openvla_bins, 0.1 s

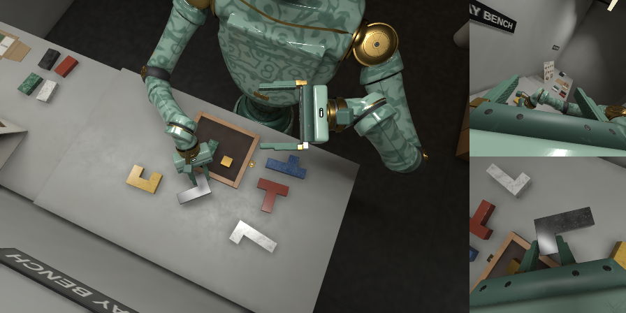R -111 72 896, 17 71 68, -93 34 -12, 34. L 62 -82 561, -100 1 6, -1 -100 5, 110. Base. Camera 1823, 1 -30 -96

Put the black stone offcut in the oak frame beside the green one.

128 124 129 128 124 114 0 128 128 128 128 128 128 255 128 128 128
